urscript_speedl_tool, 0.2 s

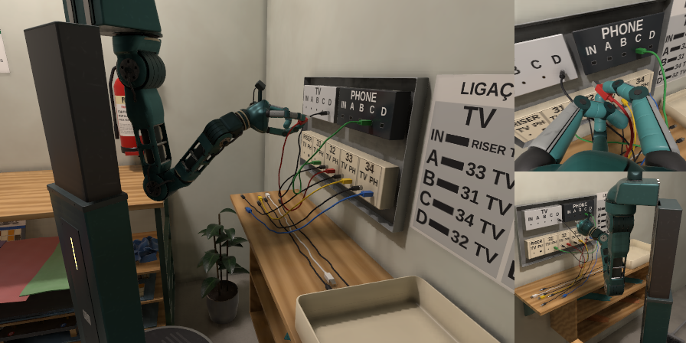R 126 116 886, 100 3 -6, -7 65 -76, 21, tips 0 30 106, 11 7 152, -12 7 152. Base. Camera 493, 0 30 95, 100 -1 0

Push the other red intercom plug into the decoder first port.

speedl(in_tool([0.065, 0.033, 0.165, -0.42, 0.46, -0.76]), a=5)
rq_move(244)
set_thumb([0.000, 0.000, 0.000])
set_index([0.000, 0.000, 0.000])
set_middle([0.000, 0.000, 0.000])
set_base([0.000, 0.000, 0.00])
